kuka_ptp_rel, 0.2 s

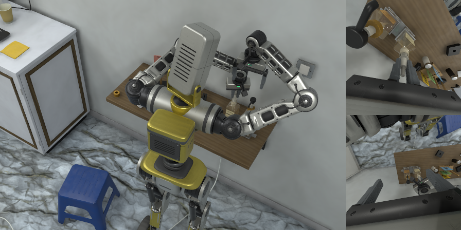R joints 146 53 -87 114 -35 115 -104, 233 -205 516, 0 0 -100, 0 100 0, 110. L joints 109 -14 -112 72 105 -75 107, 432 -116 223, 18 9 -98, -43 90 1, 15. Torso joints 470. Base. Camera -1051 -462 1660, 62 29 -73, 44 -90 2

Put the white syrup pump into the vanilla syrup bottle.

L: PTP_REL {A1 -1.36, A2 -0.27, A3 -0.86, A4 -0.11, A5 -1.00, A6 0.98, A7 0.42}
L: GRIP(1.3)
